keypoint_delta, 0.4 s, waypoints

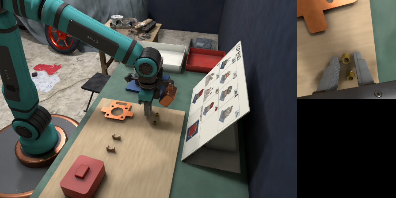R -1 634 705, 0 100 0, 24 0 97, 26. Camera 1442, 0 63 77, 100 0 0

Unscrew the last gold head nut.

R501418511488500506516500494
